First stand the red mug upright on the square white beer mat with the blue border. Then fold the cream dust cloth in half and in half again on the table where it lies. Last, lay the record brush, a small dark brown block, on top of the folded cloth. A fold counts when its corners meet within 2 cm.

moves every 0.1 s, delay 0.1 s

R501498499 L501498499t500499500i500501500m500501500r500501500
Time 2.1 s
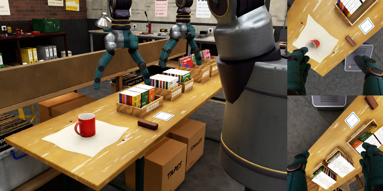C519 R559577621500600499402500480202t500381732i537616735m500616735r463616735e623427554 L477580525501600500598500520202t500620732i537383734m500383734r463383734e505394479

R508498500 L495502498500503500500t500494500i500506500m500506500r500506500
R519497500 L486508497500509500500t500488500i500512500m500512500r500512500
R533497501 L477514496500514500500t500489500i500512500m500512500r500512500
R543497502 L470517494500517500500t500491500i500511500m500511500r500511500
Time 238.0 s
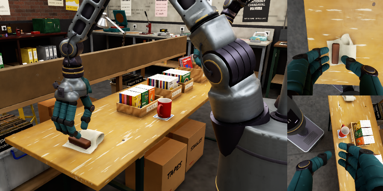C519 R588572591460589477425483564024t500472732i537525735m500525734r463525735e675441527 L430621491500600501550499587046t500538732i537464735m500464735r463464735e499449479

L497476491
L498487494
hold
L501499499
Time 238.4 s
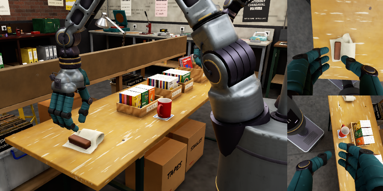C519 R588572590460589478426483564024t500472732i537525735m500525734r463525735e675441527 L429614488500600501550499587046t500538732i537464735m500464735r463464735e503444474

hold
L502496499t500503500i500497500m500498500r500498500
L501487498t500508500i500492500m500492500r500492500
L500475497t500512500i500489500m500488500r500489500
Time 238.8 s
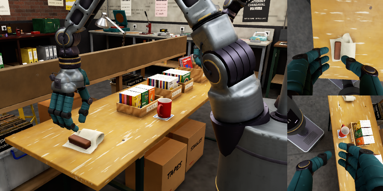C519 R588572591460589478425483564024t500472732i537525735m500525734r463525735e675441527 L429613488500600500550500587049t500540732i537463735m500463735r463463735e503444474

L500463497i500491500r500491500
L500457496m500495500
L500457497
L500462497
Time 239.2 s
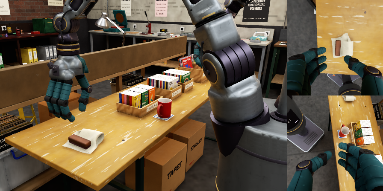C519 R588572591460589477425483564024t500472732i537525735m500525734r463525735e675441527 L429598487499600501550500587070t500550732i537452735m500452735r463453735e509438466

L500477498
L500491499
hold
hold
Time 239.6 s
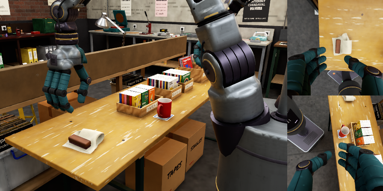C519 R588572591460589478426483564024t500472732i537525735m500525734r463525735e675441527 L428591487500600501550499587070t500551732i537452735m500452735r463452735e512435460

hold
hold
hold
hold
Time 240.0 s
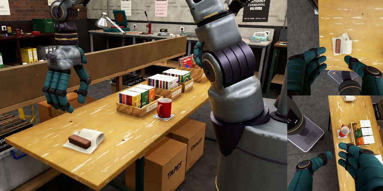C519 R588572591460589478425483564024t500472732i537525735m500525734r463525735e675441527 L428591487500600500550500587070t500551732i537452735m500452735r463452735e512435460

L501498499
hold
hold
hold
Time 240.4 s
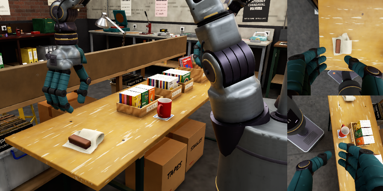C519 R588572591460589478426483564024t500472732i537525735m500525734r463525735e675441527 L428591487500600500550500587070t500551732i537452735m500452735r463452735e512435460

hold
hold
hold
hold
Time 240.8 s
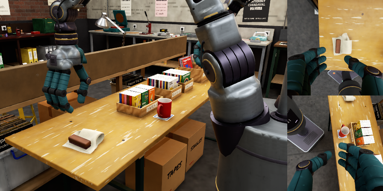C519 R588572591460589478426483564024t500472732i537525735m500525734r463525735e675441527 L428591487500600500550500587070t500551732i537452735m500452735r463452735e512435460

done
